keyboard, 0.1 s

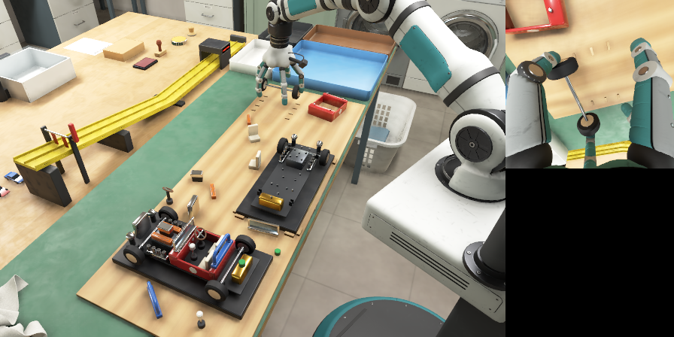R 82 646 1179, 0 100 0, -99 0 13, 138, tips 0 -79 148, 92 -30 144, 39 55 150, -48 69 146, -94 -30 143. Base. Camera 730, 0 65 76, 100 0 0

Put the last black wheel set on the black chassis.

> a1 r13 s15 x15 little 1 0 1
